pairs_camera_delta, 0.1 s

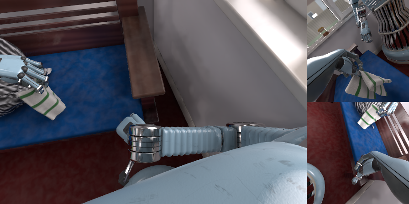R -58 134 549, 40 55 73, -66 -38 65, 37, tips 16 62 127, 25 116 128, 6 116 127, -11 117 122, -28 119 106. L -414 -52 547, 0 44 90, -100 5 -2, 0, tips 14 -81 126, 27 -91 127, 6 -94 127, -11 -90 122, -28 -93 106. Head -19 64. Camera 1132, 0 -44 -90

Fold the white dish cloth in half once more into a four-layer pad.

R: grip=+1 thumb thumb_x=+0 thumb_y=+0 thumb_z=+0 middle middle_x=+0 middle_y=+0 middle_z=+0 ring ring_x=+0 ring_y=+0 ring_z=+0 little little_x=-1 little_y=-1 little_z=+1 | L: position x=+9 y=+2 z=+6 rotation rx=-0.1 ry=-0.4 rz=+0.2 grip=+1 thumb thumb_x=+5 thumb_y=-20 thumb_z=-9 index index_x=-6 index_y=+12 index_z=-5 middle middle_x=+0 middle_y=+8 middle_z=-2 ring ring_x=+0 ring_y=-1 ring_z=+0 little little_x=+0 little_y=+0 little_z=+0
